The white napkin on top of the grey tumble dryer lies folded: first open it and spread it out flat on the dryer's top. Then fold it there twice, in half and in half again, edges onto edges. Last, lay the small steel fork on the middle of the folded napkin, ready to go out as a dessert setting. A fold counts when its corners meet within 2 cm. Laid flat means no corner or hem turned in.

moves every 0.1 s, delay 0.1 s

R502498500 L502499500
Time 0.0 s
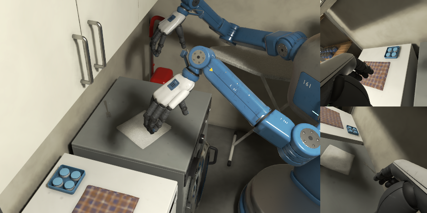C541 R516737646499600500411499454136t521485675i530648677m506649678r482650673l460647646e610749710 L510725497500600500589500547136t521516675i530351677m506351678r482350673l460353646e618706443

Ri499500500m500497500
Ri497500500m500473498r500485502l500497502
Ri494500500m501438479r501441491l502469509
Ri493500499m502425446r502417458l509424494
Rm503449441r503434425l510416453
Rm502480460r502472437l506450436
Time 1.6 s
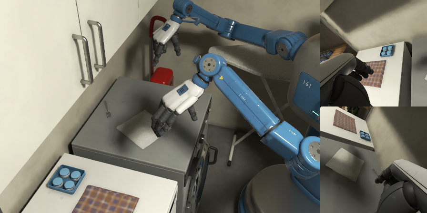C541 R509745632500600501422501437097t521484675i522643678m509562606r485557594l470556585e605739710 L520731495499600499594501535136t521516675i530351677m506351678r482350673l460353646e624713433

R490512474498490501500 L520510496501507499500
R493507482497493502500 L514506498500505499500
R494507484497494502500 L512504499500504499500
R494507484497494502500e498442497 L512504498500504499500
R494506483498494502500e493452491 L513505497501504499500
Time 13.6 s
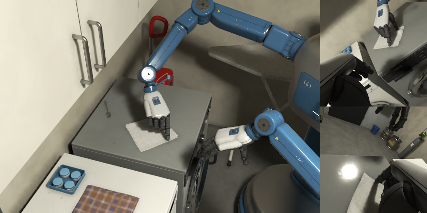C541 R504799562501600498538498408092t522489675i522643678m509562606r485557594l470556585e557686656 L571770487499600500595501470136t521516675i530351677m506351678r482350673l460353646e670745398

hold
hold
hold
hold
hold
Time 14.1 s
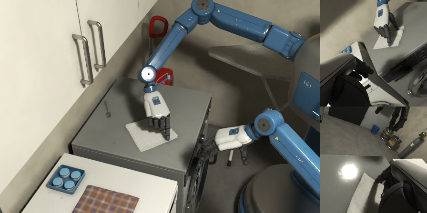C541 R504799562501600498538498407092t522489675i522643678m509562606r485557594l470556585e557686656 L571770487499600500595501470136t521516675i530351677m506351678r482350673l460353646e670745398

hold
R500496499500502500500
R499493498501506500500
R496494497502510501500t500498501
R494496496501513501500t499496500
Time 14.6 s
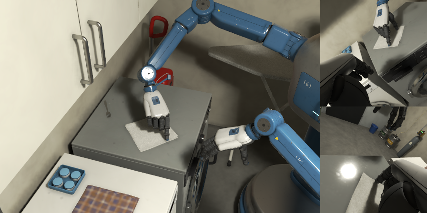C541 R503798561501600499534498406092t522489675i522643678m509562606r485557594l470556585e557685656 L571770487499600500595500470136t521516675i530351677m506351678r482350673l460353646e670745398

R493497495500515500500t499496500
R492497496500516500500
R491498497500517501500e501499501
R491499499500517501500e501500502
R491499500500517501500e501499502
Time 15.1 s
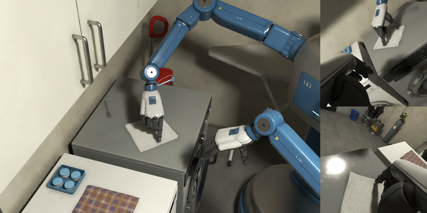C541 R498797560501600500506500400097t521485675i522643678m509562606r485557594l470556585e559682657 L571770487499600500595500470136t521516675i530351677m506351678r482350673l460353646e670745398

R490498500500516501500e500499500
R492500501500514501500e500498498
R494501500500512501500e499499496
R496503500500508501500e498503497
R498505500500505501500e497505497
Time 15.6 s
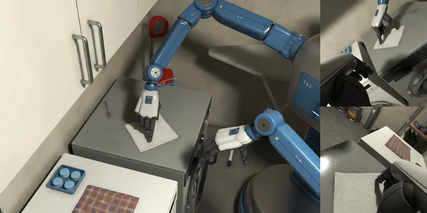C541 R493798560501600500480500402097t521485675i522643678m509562606r485557594l470556585e560679658 L571770487499600500595500470136t521516675i530351677m506351678r482350673l460353646e670745398

R500504500e497505497
Ri500506498e497505497
hold
Ri500507498
Ri500506498
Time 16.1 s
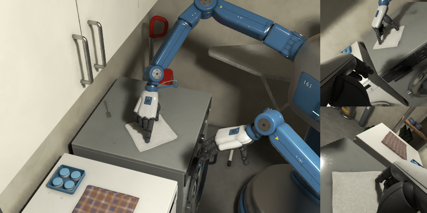C541 R492799560500600499473499404098t521485675i522645677m509562606r485557594l470556585e560680658 L571770487499600500595501470136t521516675i530351677m506351678r482350673l460353646e670745398

hold
hold
R504499500500498500500t501500500i500498501
R506499499500496500500i500497501
R508500498500494500500
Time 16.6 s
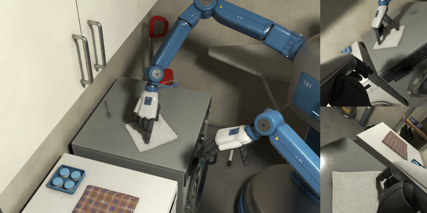C541 R492799560501600500474500403100t521485675i522651675m509562606r485557594l470556585e560680658 L571770487499600500595501470136t521516675i530351677m506351678r482350673l460353646e670745398

R510499497500493500500i500498501
R512499497500492500500
R513500497500490500500
R514500497500489500500t500500499
R515500498500488500500t500501499
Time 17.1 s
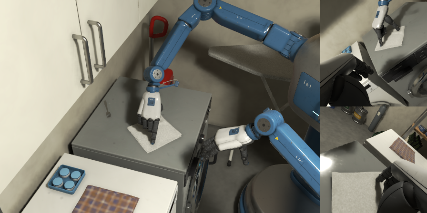C541 R497799558500600500488500401099t522484675i521647677m509562606r485557594l470556585e560683660 L571770487499600500595501470136t521516675i530351677m506351678r482350673l460353646e670745398

R516500498500487500500t500501500
R516500498500488499500t500501501
R516499499500488499500t500502501i501501500
R516500500500488499500
R515500501500488499500
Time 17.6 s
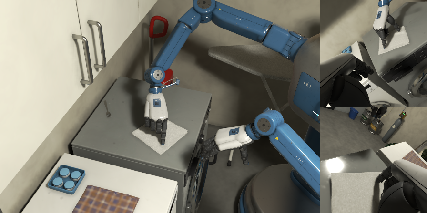C541 R504799557500600500510500401099t521484675i521647677m509562606r485557594l470556585e559687662 L571770487499600500595501470136t521516675i530351677m506351678r482350673l460353646e670745398

R515499501500487499500t501503501i500501500
R515500502500487500500
R515500502500488500500t501504501
R515499503500489499500t502504501
R514500504500489499500
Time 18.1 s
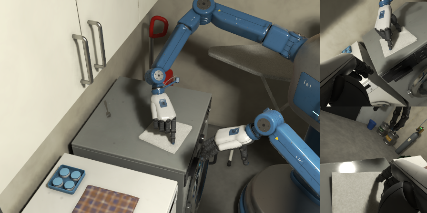C541 R512799558499600500533500406097t521486675i522647677m509562606r485557594l470556585e559689662 L571770487499600500595501470136t521516675i530351677m506351678r482350673l460353646e670745398

R512500504500489499500
R511500503500490499500
R510500503500492499500i500503499
R508500503500494499500t501501500
hold
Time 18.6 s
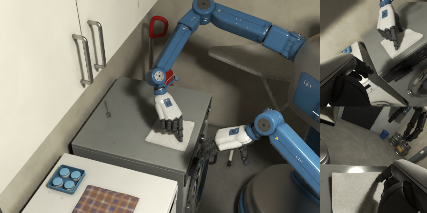C541 R517799560499600500550500413095t522488676i522648677m509562606r485557594l470556585e559689661 L571770487499600500595501470136t521516675i530351677m506351678r482350673l460353646e670745398

Ri500499500
R502499500
hold
Re497499493
hold
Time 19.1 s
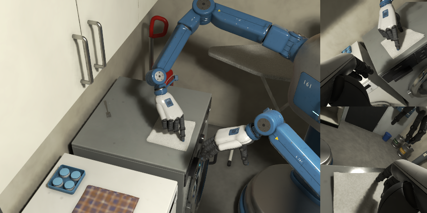C541 R518799560500600500552500415095t522488675i522648676m509562606r485557594l470556585e559689661 L571770487499600500595501470136t521516675i530351677m506351678r482350673l460353646e670745398

hold
hold
hold
hold
hold
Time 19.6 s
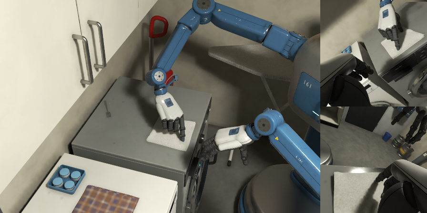C541 R518799560500600500552500415095t522488675i522648676m509562606r485557594l470556585e558688660 L571770487499600500595501470136t521516675i530351677m506351678r482350673l460353646e670745398

hold
hold
hold
hold
hold
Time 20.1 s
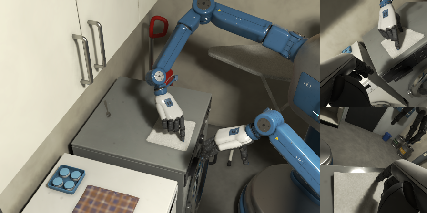C541 R518799560500600500552500415095t522488675i522648676m509562606r485557594l470556585e558688660 L571770487499600500595501470136t521516675i530351677m506351678r482350673l460353646e670745398

Lm500501500
Li498500500m500521499r500512502l500502501
Li495500500m501566478r500553494l502528509
Li493500499m502575450r502587457l508572497
Li494500499m503554435r504570429l510585458
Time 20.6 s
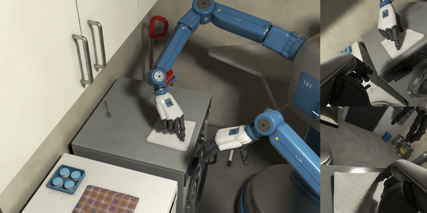C541 R518799560500600500552500415095t522488675i522648676m509562606r485557594l470556585e558688660 L571770487499600500595501470126t521516675i527352677m506385673r482374674l461363650e670745398

Lm502520454r502529435l506553433
Lm501505480r501504468l502515452
Lm500501495
Lr500500497l501500497
Rt500509503i500492502 Lt500499500i500509502m500500499l501499495
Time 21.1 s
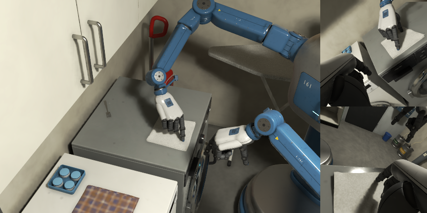C541 R518799560500600500552500415095t522488675i522648676m509562606r485557594l470556585e558688660 L571770487499600500595501470100t521516675i521352676m509438606r485443596l469446590e670745398

R501495500t500511502i500488502 Lt500495501i500512502
R501490499t500513501i500487501 Lt500493501i500513501
R501490497t500510499i500489500 Lt500491501i500510500
R502492495t499508499i500490500 Lt500490500i500510500
R504495493t499508500i499490500 Lt500490500i500510500
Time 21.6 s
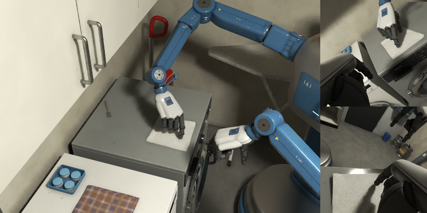C541 R518797560500600500552500415073t522502677i522632678m509562606r485557594l470556585e559687660 L571770487499600500595500470083t522508677i522368678m509438606r486443594l470445585e670745398

R504496492500501500500t500509500i500490500 Lt500490500i500510500
R504497490t500510500i500490500 Lt500490500i500510500
R505497489500501500500t500510500i500490500 Lt500489500i500510500
R506497488500502500500t500510500i500490500 Lt500489500i500510500
R505497488t500509500i500495500 Lt500489500i500510500
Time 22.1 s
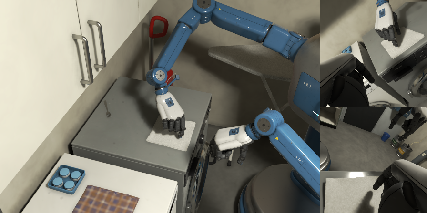C541 R520795555500600500551500414051t521517677i521615678m509562606r485557594l470556585e558686658 L571770487499600500595500470058t522491677i522385678m509438606r486443594l470445585e670745398

R505498488t500502500i500495500 Lt500489500i500511500
R505499487500501500500t500502500 Lt500489500i500504500
R505499487500502501500t500503500i500496500m500500499l500500499 Lt500490500i500504500
R505499488t500514498i501486498m500500496r500501497l500500497 Lt500490500i500504500
R506499489499501500500t500501500i499500500m500501500r500501500l501500500 Lt500497499i500507499m500500499r500500499l500499499
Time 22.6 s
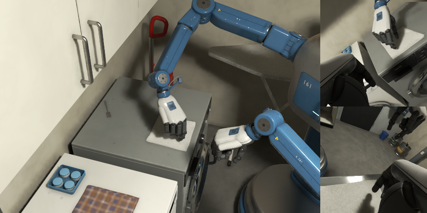C541 R522795549500600501548500413039t521525677i521607678m509562606r485557594l470556585e557684654 L571770487499600500595500470034t522473677i522396678m509439605r486443594l470445585e670745398

R506500489499501500500i500504500m500500501r500500501 Lt499501500i499500500m500499500r501500500
R505501490m500500502 Lt499499500i499500500
R504500491500501500500i500502500 Lt500494500i500504500m500499500r500500499
R503499492 Lt502485497i502515497m500500496r499500496l501500497
R503499494 Lt500499500i500500501m500500501r499500500l500501500
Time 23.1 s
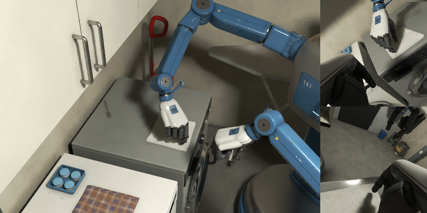C541 R524796543500600500547500412037t521526677i522607678m509562605r486557594l470556585e555684650 L571770487499600500595500470027t521467676i521401678m509438605r486443593l470444584e670745398

Li499494501r500500502
R502499499 Ll500500502
hold
R502499500500501500500
hold
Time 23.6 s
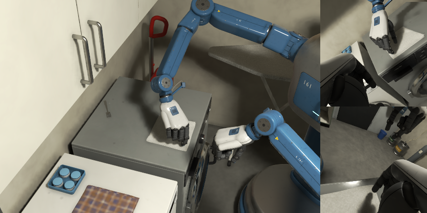C541 R524796541500600500547500412037t521526677i522607678m509562605r486557594l470556585e555684649 L571770487499600500595501470026t521466676i522400678m509438606r486443594l469445585e670745398

hold
hold
R501499499
R503501498500500501500
R504502497
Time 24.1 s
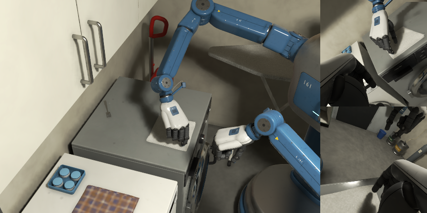C541 R524796541501600500546500411037t521526677i522607678m509562605r486557594l470556585e555684649 L571770487499600500595501470026t521466676i522400678m509438606r486443594l469444585e670745398

R503502498
R501501499
R501501500
hold
R502500500
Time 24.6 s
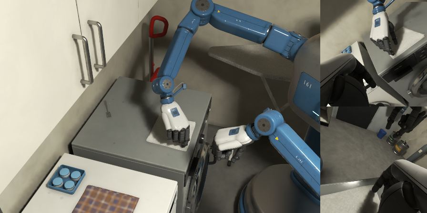C541 R525798540500600500546500411037t521526677i522607678m509562605r486557594l470556585e555684649 L571770487499600500595501470026t521466676i522400678m509438606r486443594l469444585e670745398

R501500500e498500494
R501500500
hold
hold
hold
